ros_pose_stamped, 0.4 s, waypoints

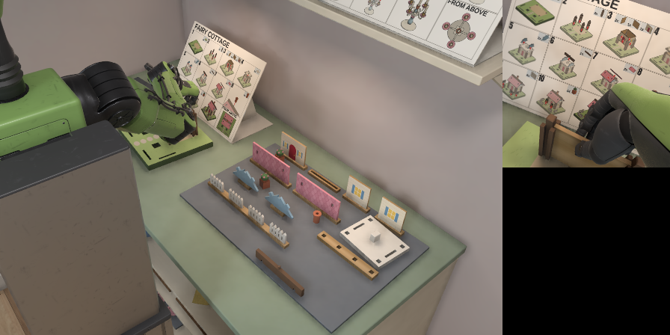R 558 -582 927, 30 0 -95, 2 -100 0, 1, tips 15 38 125, 24 55 125, 7 53 125, -10 43 56. Base. Camera -744 92 1859, 62 -46 -64, -59 -81 1
pose: {position: {x: 0.5583, y: -0.5818, z: 0.9274}, orientation: {x: -0.988, y: -0.009, z: -0.152, w: 0.000}}
gripper: {position: 0.0009}
thumb: {thumb_x: 0.0154, thumb_y: 0.0382, thumb_z: 0.1249}
index: {index_x: 0.0236, index_y: 0.0546, index_z: 0.1252}
middle: {middle_x: 0.0068, middle_y: 0.0534, middle_z: 0.1250}
ring: {ring_x: -0.0099, ring_y: 0.0428, ring_z: 0.0556}
base: {forward: 0.0000, left: 0.0000, turn_left: 0.000}

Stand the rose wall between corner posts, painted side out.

pose: {position: {x: 0.5596, y: -0.5793, z: 0.9263}, orientation: {x: -0.987, y: -0.010, z: -0.162, w: -0.001}}
gripper: {position: 0.0000}
thumb: {thumb_x: 0.0157, thumb_y: 0.0552, thumb_z: 0.1189}
index: {index_x: 0.0219, index_y: 0.0460, index_z: 0.1217}
middle: {middle_x: 0.0054, middle_y: 0.0433, middle_z: 0.1196}
ring: {ring_x: -0.0099, ring_y: 0.0428, ring_z: 0.0555}
base: {forward: 0.0001, left: 0.0000, turn_left: 0.000}
